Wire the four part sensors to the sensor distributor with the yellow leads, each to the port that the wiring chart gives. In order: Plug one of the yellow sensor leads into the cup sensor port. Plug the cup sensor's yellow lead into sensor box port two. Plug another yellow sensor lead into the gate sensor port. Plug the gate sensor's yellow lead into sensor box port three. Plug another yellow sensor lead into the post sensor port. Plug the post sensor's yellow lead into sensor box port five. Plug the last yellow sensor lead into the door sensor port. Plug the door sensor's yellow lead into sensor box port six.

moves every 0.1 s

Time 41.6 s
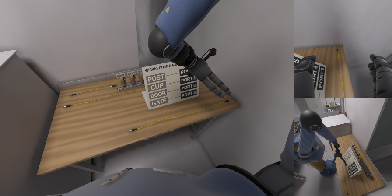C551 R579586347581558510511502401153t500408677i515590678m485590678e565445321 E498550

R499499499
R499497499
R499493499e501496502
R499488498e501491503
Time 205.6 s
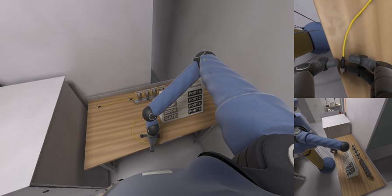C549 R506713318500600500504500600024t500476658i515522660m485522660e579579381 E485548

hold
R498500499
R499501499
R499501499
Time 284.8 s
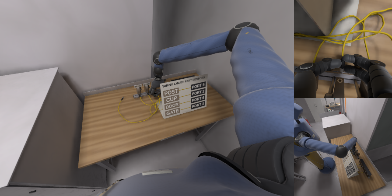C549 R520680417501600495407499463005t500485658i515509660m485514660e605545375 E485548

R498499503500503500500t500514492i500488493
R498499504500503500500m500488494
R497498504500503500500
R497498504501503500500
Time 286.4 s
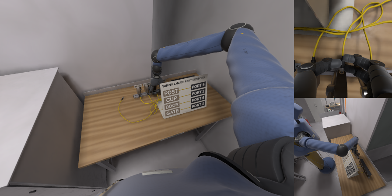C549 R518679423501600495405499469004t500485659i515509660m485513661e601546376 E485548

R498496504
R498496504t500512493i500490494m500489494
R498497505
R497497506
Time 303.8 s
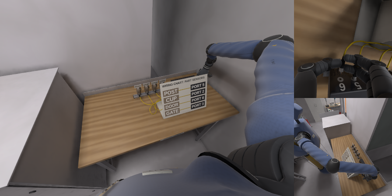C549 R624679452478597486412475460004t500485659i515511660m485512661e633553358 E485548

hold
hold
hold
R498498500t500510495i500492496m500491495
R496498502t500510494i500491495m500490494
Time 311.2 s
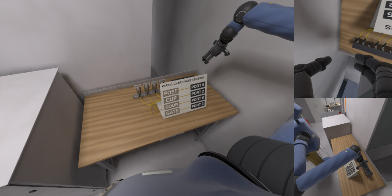C549 R628603447520582553413540470066t500455672i515543673m485544674e672534313 E485548

hold
hold
hold
hold
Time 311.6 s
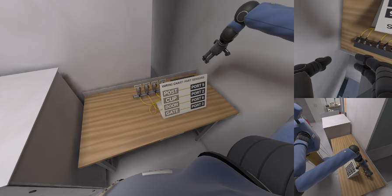C549 R628603447520581555414541471066t500455672i515543673m485544674e673534312 E485548

hold
hold
R499498498
hold
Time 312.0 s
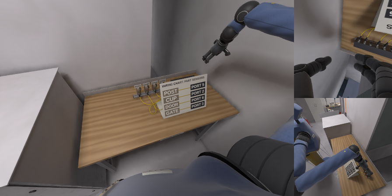C549 R628603447520581555414541471066t500455672i515543673m485544674e673534312 E485548

hold
hold
hold
hold
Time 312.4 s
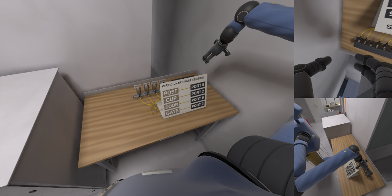C549 R628603447520581555414541471066t500455672i515543673m485544674e673534312 E485548

done
